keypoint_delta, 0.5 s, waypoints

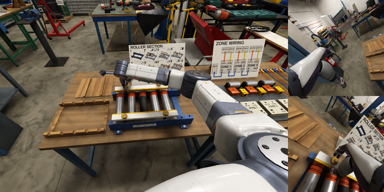R -119 524 587, 0 100 1, -4 -1 100, 41, tips 15 18 124, 24 76 125, 6 74 125, -10 41 61, -21 39 55. L -530 172 88, -19 91 38, 41 42 -81, 96, tips 15 12 123, 21 -106 124, 4 -106 125, -13 -107 122, -28 -104 102. Base. Camera 656, 0 72 69, 100 0 0

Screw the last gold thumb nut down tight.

R501498493500499503501500494t500502500i500498500m500499500r500499506l500500503 L500500500 B500500500
